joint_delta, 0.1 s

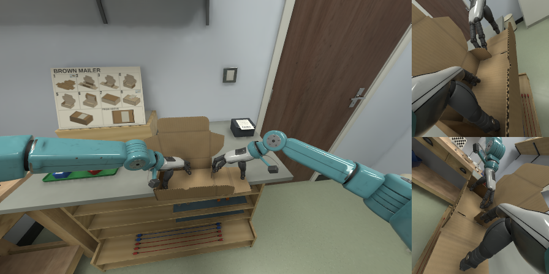R joints 69 47 -64 94 97 -55 -37, 533 -151 914, 6 16 -99, 33 93 17, 96, tips 15 -12 123, 21 104 125, 4 106 125. L joints 108 28 -120 96 80 -27 23, 543 55 895, 2 -1 -100, -62 79 -2, 96, tips 15 9 122, 21 -104 125, 4 -107 125. Torso joints 276. Base. Head -7 34. Camera 167 -12 1350, 82 -11 -56, -13 -99 0

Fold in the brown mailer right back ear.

R542466450550346506743500t500499500i500503499m500500500 L494494496490511495491500t500498501i500498500m499502501 B500500500
